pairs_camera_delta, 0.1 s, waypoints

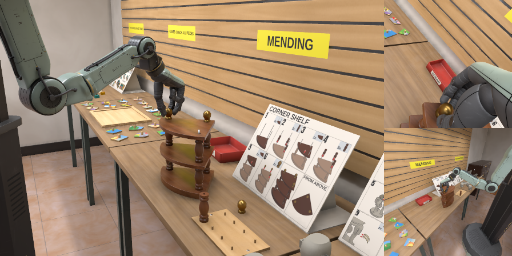R -85 -63 1339, 1 96 29, 70 -21 68, 20, tips 20 36 148, 31 74 150, 8 75 150, -13 52 67. Base. Camera 576, 0 -96 -29

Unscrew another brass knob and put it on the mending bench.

position x=+0 y=+1 z=+0 rotation rx=+0.1 ry=-4.8 rz=-1.4 grip=-15 thumb thumb_x=-1 thumb_y=+12 thumb_z=-3 index index_x=-1 index_y=-6 index_z=-2 middle middle_x=+0 middle_y=-5 middle_z=-2 ring ring_x=+0 ring_y=-2 ring_z=+0 | base forward=+0 left=+0 turn_left=+0.0
